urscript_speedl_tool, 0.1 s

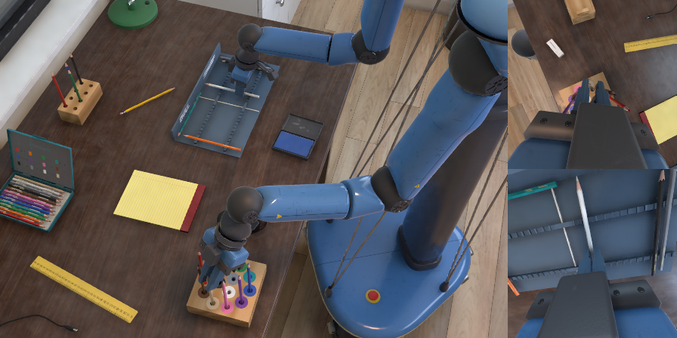R -70 1324 1224, -17 98 5, 33 0 94, 6. L -125 1194 546, -38 86 -33, -65 0 76, 15. Base. Camera 1357, -2 82 58, 100 2 0

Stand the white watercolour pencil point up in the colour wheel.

speedl(in_tool([-0.001, -0.006, -0.170, 0.00, 0.00, 0.00]), a=5) # right
rq_move(254) # right
speedl(in_tool([-0.004, 0.001, -0.125, 0.00, 0.00, 0.00]), a=5) # left
rq_move(215) # left
set_base([0.000, 0.000, 0.00])
